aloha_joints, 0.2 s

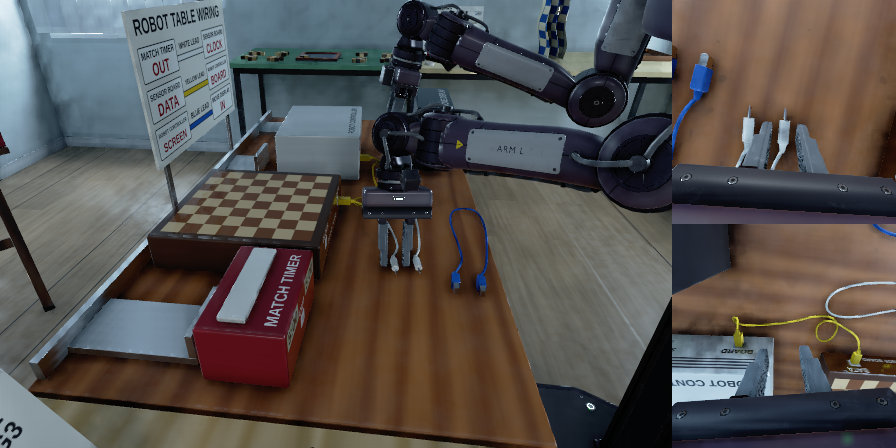R joints 3 -1 16 109 16 -102 137, 471 -335 933, 20 4 -98, -20 98 0, 34. L joints 22 -7 -50 63 19 -98 126, 447 -4 796, -4 30 -95, 99 14 0, 26. Torso joints 823. Base. Camera 459 613 1216, 12 -86 -50, -99 -14 -1
[0.387, -0.117, -0.873, 1.105, 0.338, -1.706, 2.206, 0.24, 0.061, -0.022, 0.283, 1.902, 0.272, -1.777, 2.393, 0.31, 0.823, 0.000, 0.000, 0.000]

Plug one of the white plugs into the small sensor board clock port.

[0.387, -0.118, -0.871, 1.102, 0.338, -1.704, 2.205, 0.03, 0.061, -0.022, 0.283, 1.902, 0.272, -1.777, 2.393, 0.31, 0.823, 0.000, 0.000, 0.000]
